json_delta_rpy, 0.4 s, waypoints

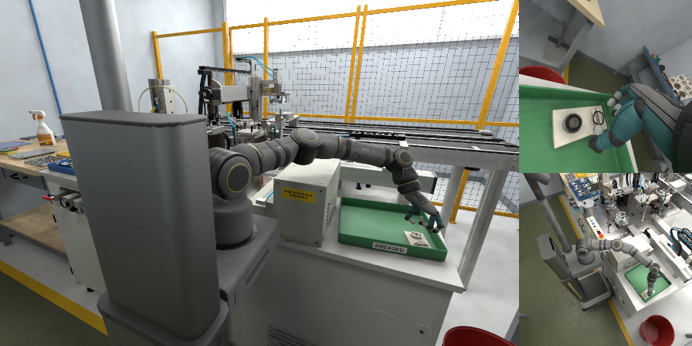R 395 -474 60, 0 0 -100, -64 -77 0, 26, tips 13 13 90, 13 66 91, 5 36 63. Base. Camera -389 -298 470, 85 40 -34, 42 -91 0

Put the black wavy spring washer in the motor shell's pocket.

{"arm": {"position": {"x": -26.2, "y": -4.8, "z": -45.3}, "rotation": {"roll": -0.1, "pitch": 0.0, "yaw": -3.3}, "thumb": {"thumb_x": -0.1, "thumb_y": 0.0, "thumb_z": -0.1}, "index": {"index_x": 0.0, "index_y": -0.6, "index_z": 0.1}, "middle": {"middle_x": 0.0, "middle_y": 0.0, "middle_z": 0.1}}, "base": {"forward": 0.2, "left": 0.0, "turn_left": 0.0}}
